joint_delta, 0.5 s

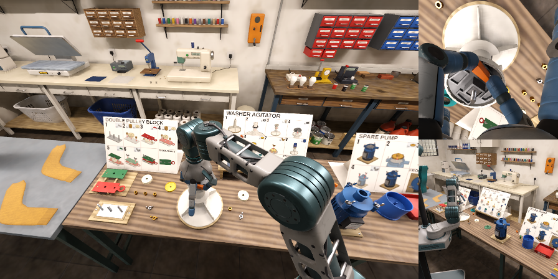R joints -25 -63 29 76 0 75 -39, 228 511 216, 0 -1 -100, -60 80 -1, 20, tips 0 -30 156, 105 0 152, 0 10 150, -102 0 154. Torso joints 595. Base. Head 45 41. Camera 0 221 775, 53 53 -66, 70 -71 0

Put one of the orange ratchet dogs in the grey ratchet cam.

R509495492508499494492484t500512495i497500501m500496498r505500502 B500500500
